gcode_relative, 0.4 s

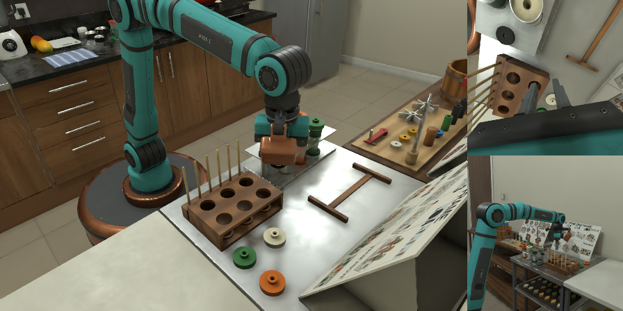R 748 -187 120, 0 1 -100, 94 34 0, 30. Camera 997 -751 570, -46 69 -56, 85 52 -5

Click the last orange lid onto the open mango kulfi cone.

G91 G1 X38.4 Y-97.8 Z-24.5 A0.0 B0.0 C0.0 S32.8
